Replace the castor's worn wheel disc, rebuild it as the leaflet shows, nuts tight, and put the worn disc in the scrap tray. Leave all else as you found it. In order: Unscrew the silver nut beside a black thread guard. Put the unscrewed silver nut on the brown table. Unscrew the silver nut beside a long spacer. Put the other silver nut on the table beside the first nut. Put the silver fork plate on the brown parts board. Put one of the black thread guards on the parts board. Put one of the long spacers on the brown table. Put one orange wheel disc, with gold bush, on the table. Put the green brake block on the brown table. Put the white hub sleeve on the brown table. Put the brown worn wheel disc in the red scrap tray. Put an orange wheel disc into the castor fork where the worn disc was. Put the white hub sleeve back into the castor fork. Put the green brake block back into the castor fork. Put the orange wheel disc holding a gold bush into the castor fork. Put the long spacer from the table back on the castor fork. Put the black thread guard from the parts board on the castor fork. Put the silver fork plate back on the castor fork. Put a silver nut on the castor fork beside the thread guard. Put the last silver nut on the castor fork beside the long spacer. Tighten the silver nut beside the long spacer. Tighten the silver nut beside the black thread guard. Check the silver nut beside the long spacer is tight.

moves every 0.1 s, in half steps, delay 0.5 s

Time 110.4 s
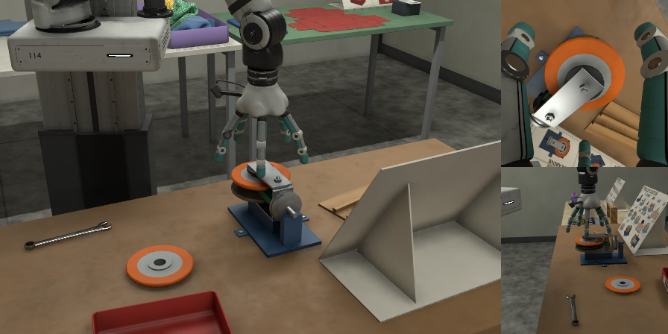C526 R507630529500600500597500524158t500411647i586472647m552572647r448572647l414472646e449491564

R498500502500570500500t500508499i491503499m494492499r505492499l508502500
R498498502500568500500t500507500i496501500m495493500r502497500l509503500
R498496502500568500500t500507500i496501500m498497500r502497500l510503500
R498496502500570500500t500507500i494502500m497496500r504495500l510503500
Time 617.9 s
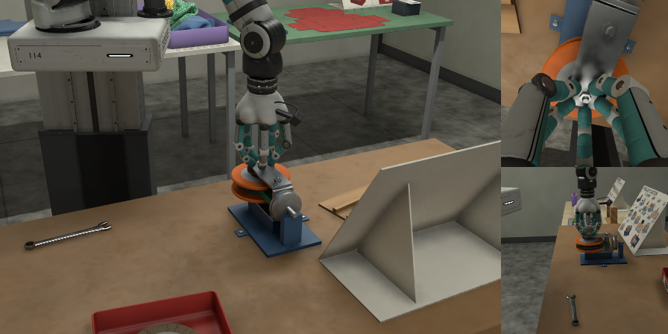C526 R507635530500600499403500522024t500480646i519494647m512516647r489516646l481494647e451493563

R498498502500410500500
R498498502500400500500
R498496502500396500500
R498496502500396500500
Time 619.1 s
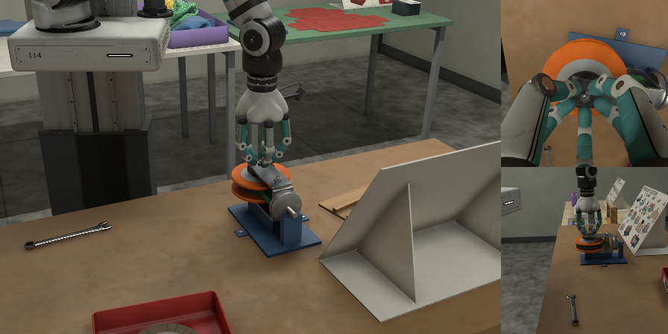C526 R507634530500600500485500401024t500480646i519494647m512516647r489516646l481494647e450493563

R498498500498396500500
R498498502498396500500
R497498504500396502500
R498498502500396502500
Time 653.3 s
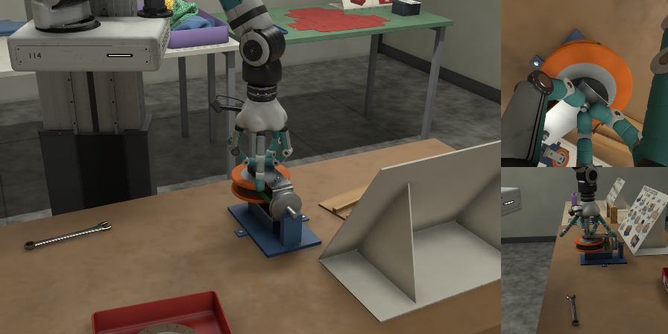C526 R507639530500600500596500528010t500486634i611464631m507510634r493510633l389464631e452495562

R500498502500506500500t500507495i494502505l501500501
R500500500500512500500t500508494m496494495r504494495l501500500
R500500500500518500500
R500502500500524500500i498501502m495494495l502501502
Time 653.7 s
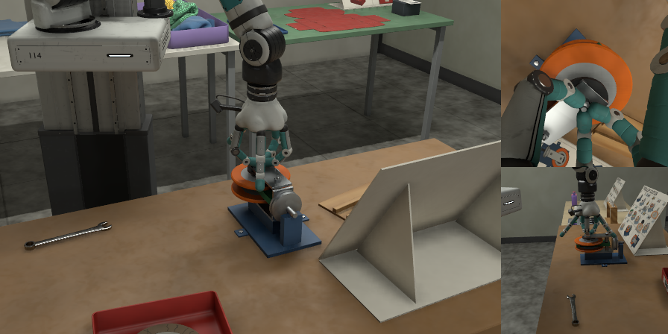C526 R507639530500600500596500528009t500488632i608465633m507510632r493510632l395466636e452495562

R500502500500526500500l506502504
R500504500500526500500
R500504500498526498500i499500501l503501502
R500504502498526498500r502495496l502500501
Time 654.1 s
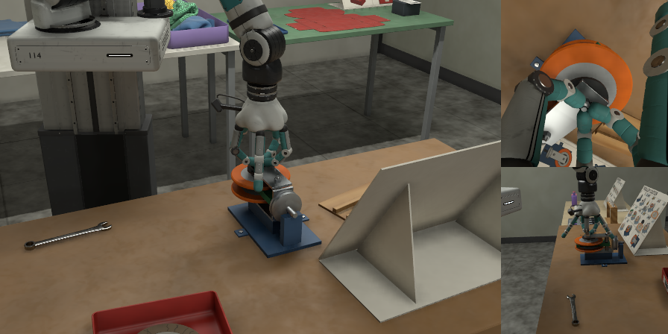C526 R507638530500600500598500522009t500488633i602467639m508510632r493510632l399467639e452496562

R498504502500528500500
R498504502500528500500m493496494
R498502502500526500500
R500502502500526500500
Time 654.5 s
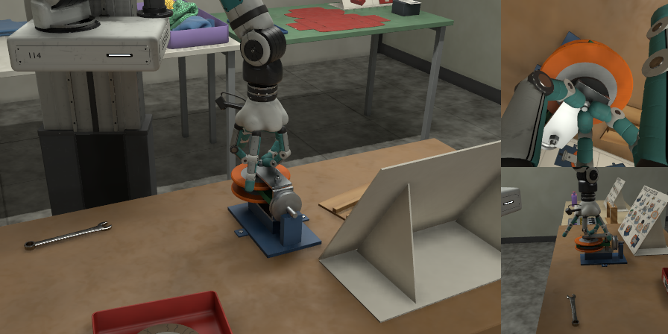C526 R507639530500600500600500503009t500487633i600468640m509509632r494510631l404469642e453496561

R500502500500526500500m493496495l501501500
R500502500500526500500
R500502500500520498500i502500499m493497496r501493496l502501501
R500502500500512498500l503501502
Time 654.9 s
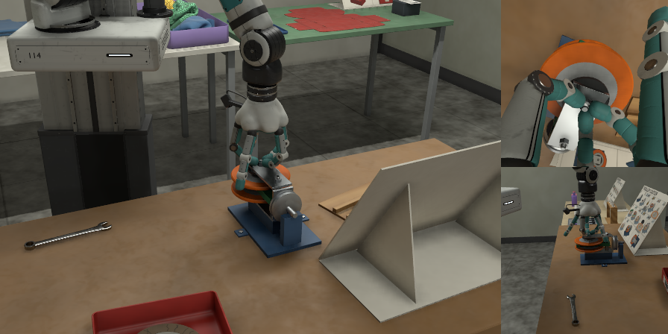C526 R507639530500600499599500484009t500487633i598468641m509509632r494511631l405469643e453496562

R500502500500510500500
R500502500500510500500
R498502500500508500500
R498502500500508500500m492498496l499500499
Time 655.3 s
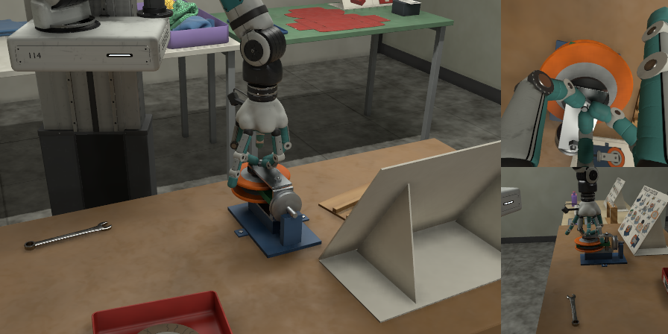C526 R507639530500600500594500466009t500487633i598468641m509509632r494511631l407470643e453496561

R498502500500510500500
R498502500500510500500
R498502500500508500500l502500500
R498502500500508498500
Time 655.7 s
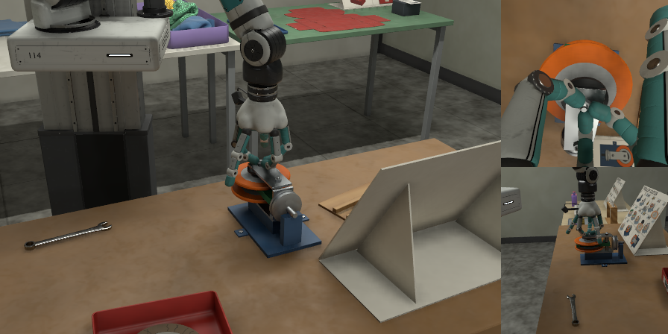C526 R507639530500600500592500460009t500487633i600468640m508509632r493511632l409471645e453496561

R498502500500510498500
R498502500500512500500
R500502500500516500500
R498502500500522500500
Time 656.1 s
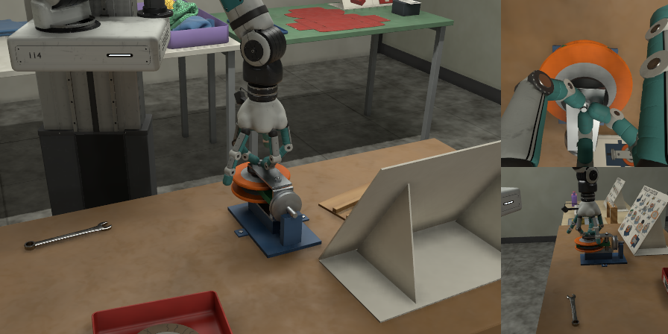C526 R507639530500600500589500454009t500488633i600468640m507510632r493511632l409470644e453496561

R498502500498526500500
R498502500500528500500
R498502500500526500500
R498502500500524500500
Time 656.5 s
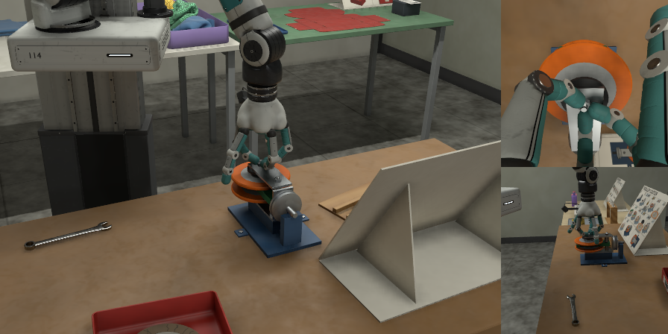C526 R507639530500600500585500447009t500488632i600468640m507510632r493511632l411471645e453496561

R498502500500520500500
R498502500500514500500
R498502500500510498500
R498502500500508498500
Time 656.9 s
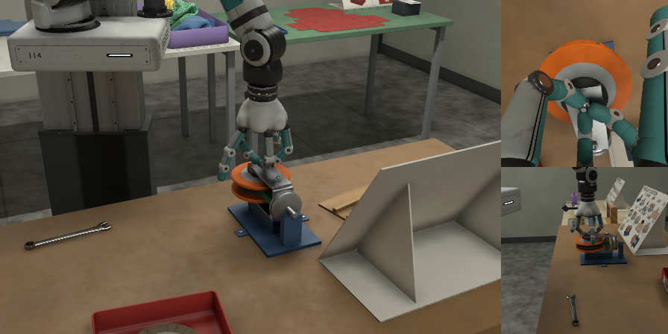C526 R507639530500600500574500432009t500488632i600468640m507510632r493511632l411471645e453496561

R498502500500510500500
R498502500500510500500
R498502500500510500500
R498502500500510500500
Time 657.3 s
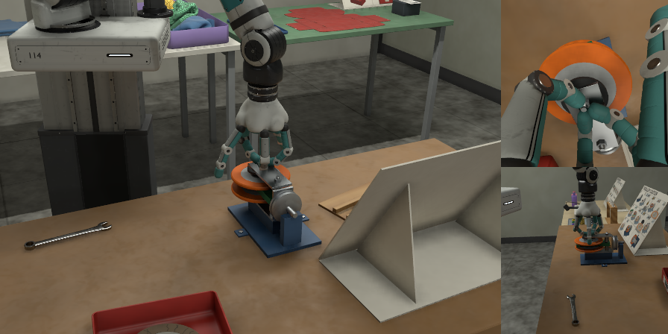C526 R507639530500600500565500424009t500488632i600468640m507510632r493511632l411471645e453496561

R500502500500508500500
R500502500498508500500
R500502500498510500500
R500502500500512500500
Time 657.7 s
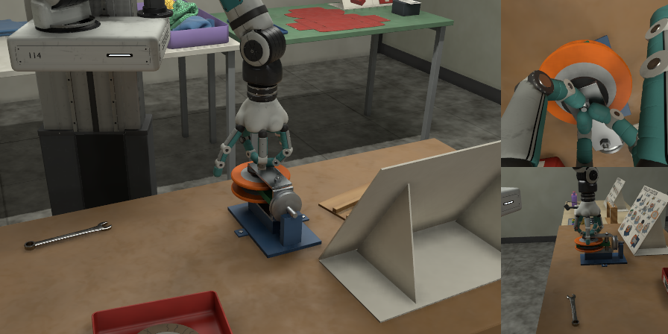C526 R507639530500600500560500420009t500488633i600468640m507510632r493510631l411471645e452496561

R500502500500516500500m495495495r502494496
R500504500500522498500
R500502500500520498500
R500502500500514500500
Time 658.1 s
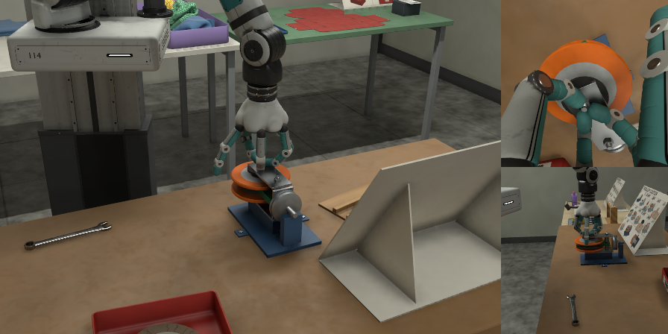C526 R507639530500600499555499416009t500488633i600468640m507511632r492510631l411471645e453496562

R500502502500508500500
hold
hold
R500502500500512500500
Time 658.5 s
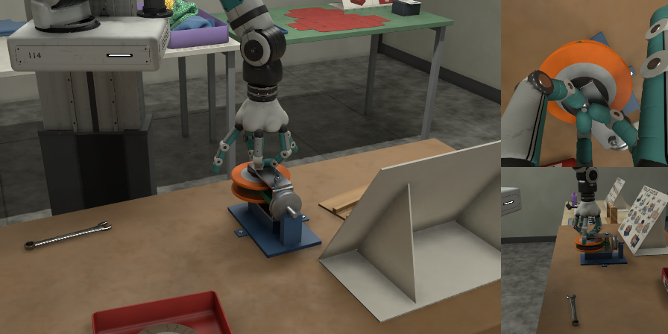C526 R507639530500600500544500410009t500488633i600468640m507511632r492510631l411471645e453496561

R500502500500522500500
R500502500498526500500
R500502500498528500500
R500502500500528498500
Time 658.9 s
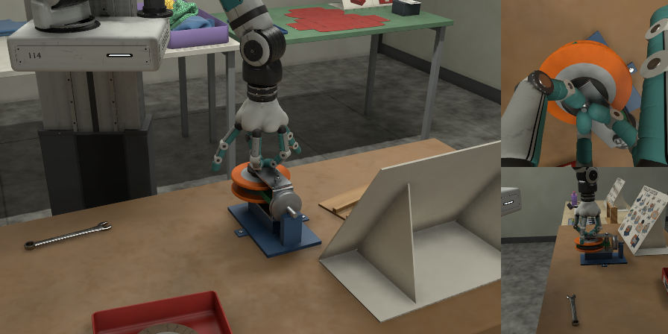C526 R507639530500600500539500408009t500488633i600468640m507510632r492510631l411471645e453496561

R500502500500528498500
R498500500500528500500
R498500500500526500500
R498500500500516500500
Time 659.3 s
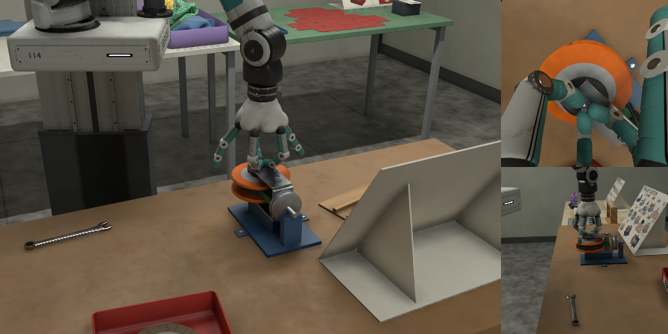C526 R507639530500600499525499403009t500488633i600468640m507510632r492511631l411471645e453496562

hold
Rm496496497r502492496
hold
Rt500510492m495495496r503491495l499500500
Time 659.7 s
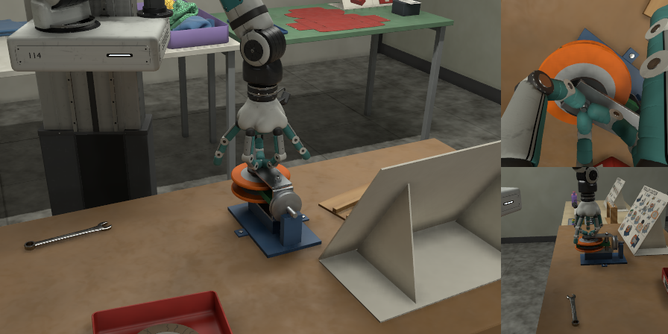C526 R508639530500600500505500400009t500488633i600468640m507510631r492511632l411471645e453496562

R498502500t500514488m492492492r505488491
R498502502
R498504502t500515487
Rl501500501
hold
R498506500
R498506500500504500500
R498506500500508500500
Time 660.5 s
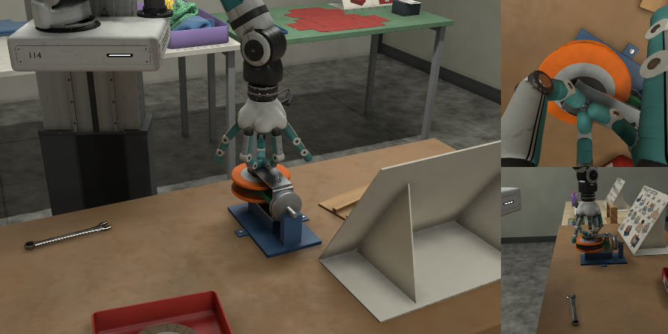C526 R508639530500600500501500400009t500488633i600468640m507509632r492511632l410470645e453496561

R498506500500512500500
R498506500500514498500
R496506499500516498500
R496506499500518500500
R496506499500518500500
R496506499500516500500
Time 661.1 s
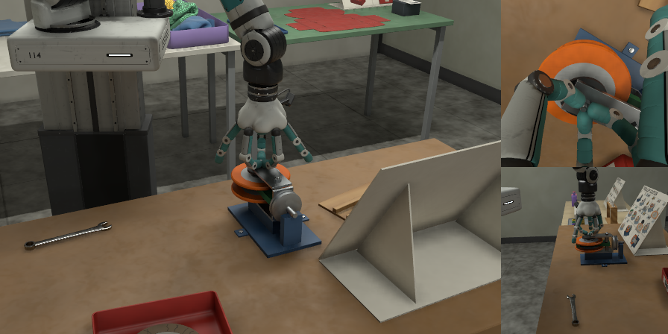C526 R508639530500600500497500400009t500488633i600468640m507509632r493511632l411471645e453496561

R498506500500516500500
R498506502500516500500m490494493r504487491
R498506502500518500500
R498506502500518500500
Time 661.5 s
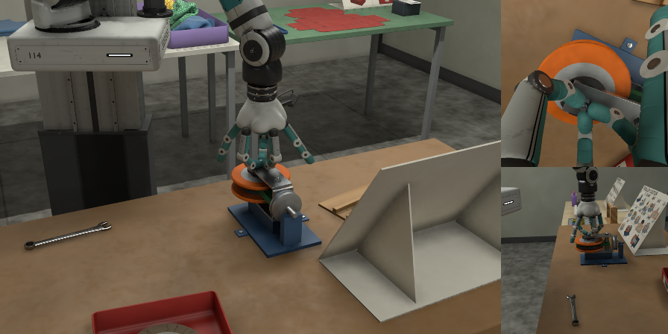C526 R508639529500600500485500401009t500488633i600468640m508509631r493511632l411471645e453496561

R498506502500516500500
R498506502500516500500
R498506502500512500500
R498506502500508500500
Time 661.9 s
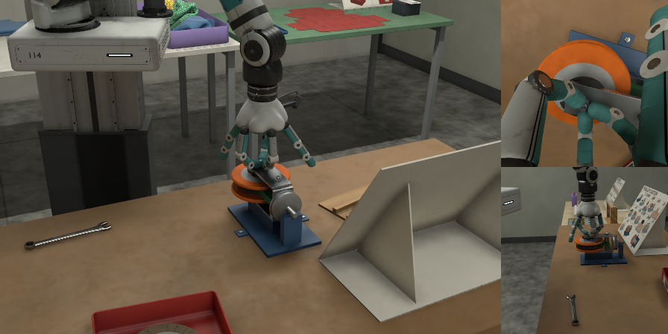C526 R508639529500600499474500404008t500488632i600468640m508509632r493511632l411471645e453496561

R498506502500506500500
R498506502500506500500
R498508502500506500500r504486490
R498508502500506500500
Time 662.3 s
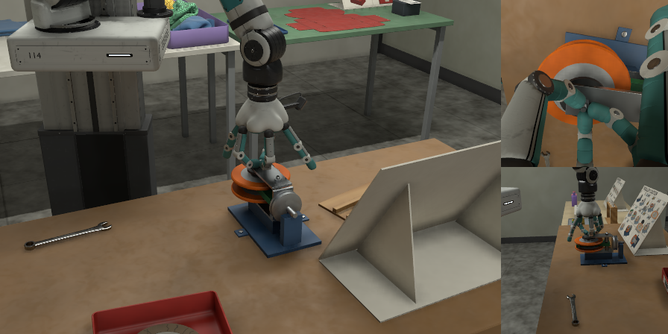C526 R508639529500600499463499407008t500488632i600468640m507509632r493511632l411471645e453496561

R498506502500506500500
R498506502500508500500
hold
R498506502500506500500
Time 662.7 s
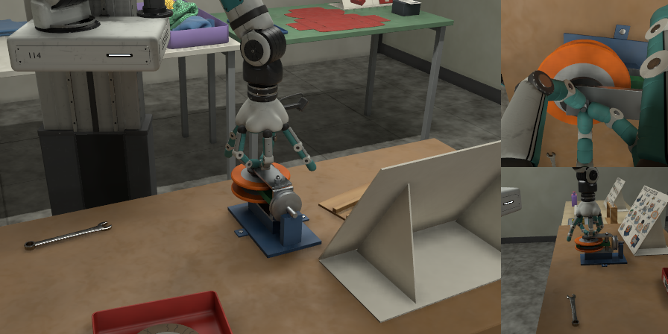C526 R508639529500600499459499409008t500488632i600468640m507509632r493511632l411471645e453496562

R498506502500508500500
R498498502500498500500
hold
hold
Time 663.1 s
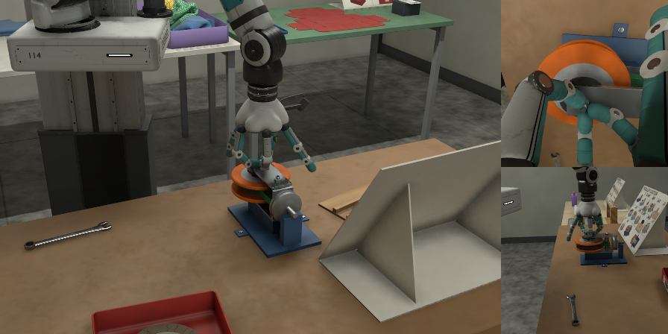C526 R508639529500600499455499411009t500488632i600468640m507509632r493511632l411471645e453496562

Rm490494493r505485489
hold
Rt500508494m494497496r503491494
Rt500501499m500500499r500499499
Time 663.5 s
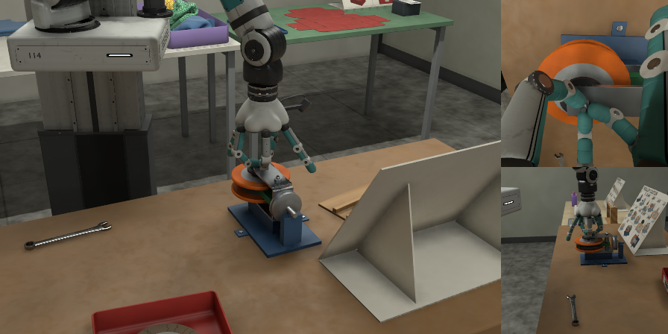C526 R508638529500600499455499411008t500488632i600468640m507509632r492511632l411471645e453496562

Rt500499500m500501500r500501500
Rm501501500r499501500
Rt500498500m501501500r499501500
Rm501502500r499501500
Rt500495500m503504500r497504500
Rt500494500i506498495m504506500r497504500l489496493
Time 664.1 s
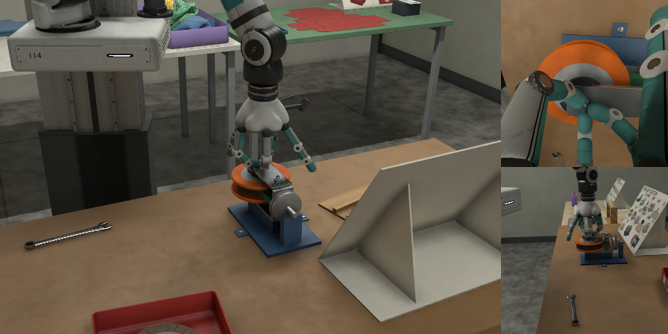C526 R508638529500600499455499411009t500488632i600468640m507509632r492511632l411471645e453496562

Ri509497493l484495490
Ri510497492l484495489
Ri508497493l488497492
R498496500502500498500l491498493
R498490500i503499497l494498495
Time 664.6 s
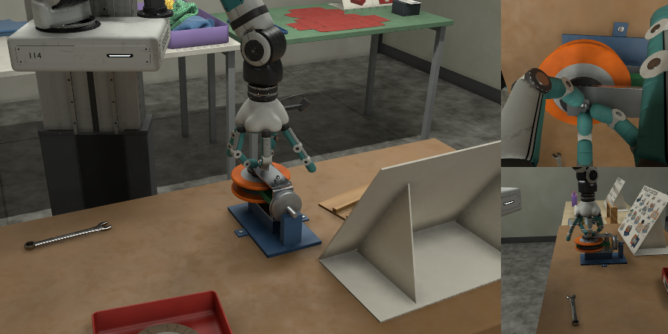C526 R507639529500600499455499411019t500483632i601468640m510513632r490515632l409470644e453496562

R498484502
R499486504l497499497
R499492504i503499497l499500498
R498496502
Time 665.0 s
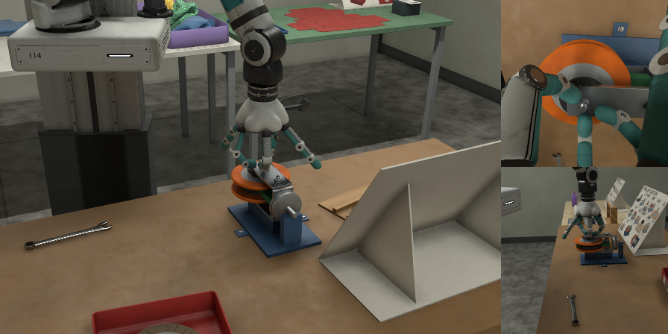C526 R508639529500600500455500411024t500480632i610464632m512516632r489516632l390464632e452496561

Rl498499498
hold
hold
Rl498500498
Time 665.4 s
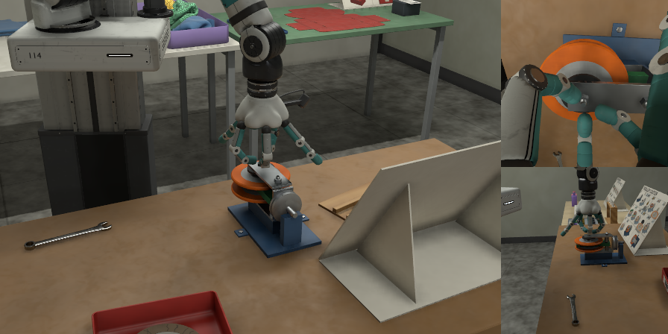C526 R508636530500600500455500411024t500480632i611464631m512516632r489516632l389464630e451494562

R498496502
R498494502500498500500l499500499
R498494502500494500500
R498492502500490500500
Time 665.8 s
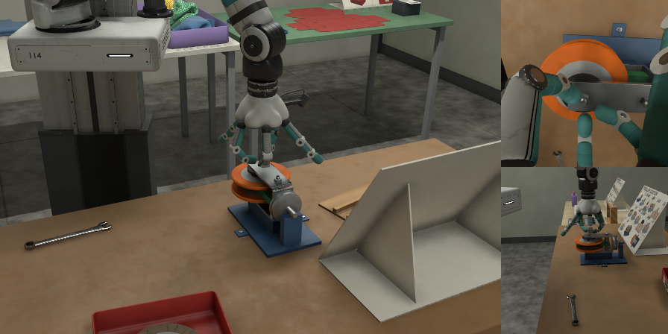C526 R508636529500600500455500411024t500480632i612464630m512516632r489516632l388463630e451494562

R498490500500486500500
R498490498500480500500
R501490496500472500500
R501488494500466500500
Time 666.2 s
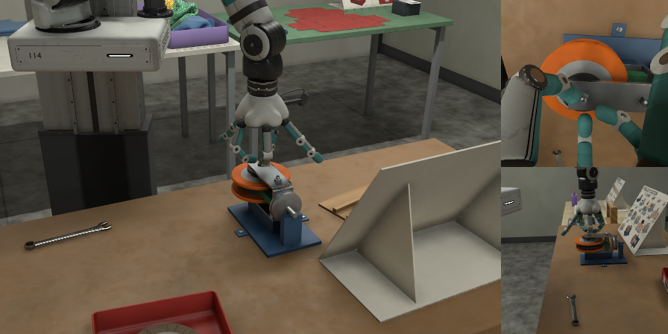C526 R508636529500600500457500410024t500480632i612464630m512516632r489516632l389464631e451494562

R501488492500464500500
R503488490498464500500
R504490486498464500500
R506492485500464500500
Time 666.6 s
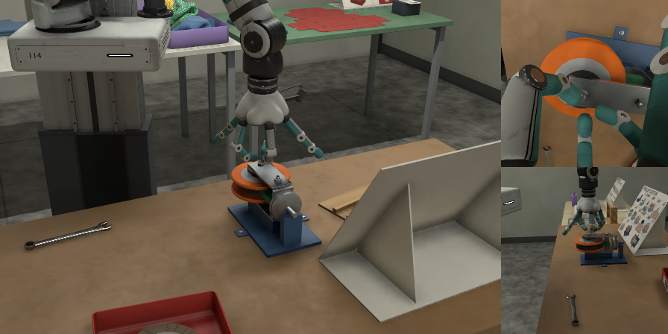C526 R508634529500600500471500404024t500480632i612464630m512516632r489516632l389464631e450493562

R506494483500464500500
R507496481500464500500
R507496481500462500500
R507496481500462500500
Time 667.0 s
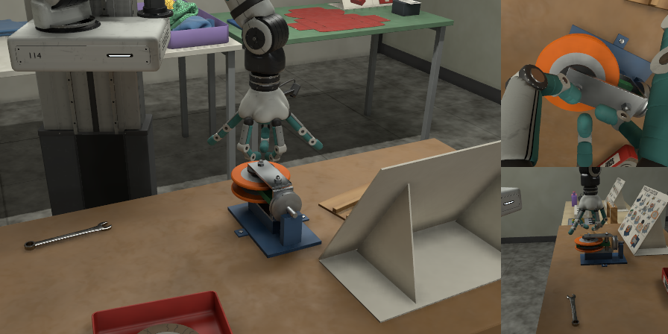C526 R509632526500600499497499400024t500480632i612464630m512516632r489516632l389464631e450493562

R507498481500464498500
R507500481500464498500
R507498481500464500500
R505498482500464500500
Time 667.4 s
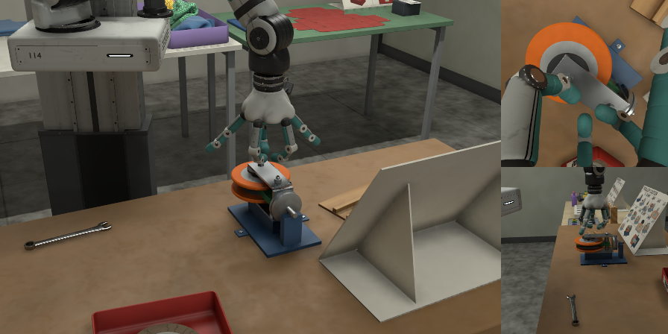C526 R511631522500600500525500403024t500480632i612464630m512516632r489516632l389464631e451495560

R504500484498464500500
R504500484498464500500
R506500487500462500500
R503504490500462500500
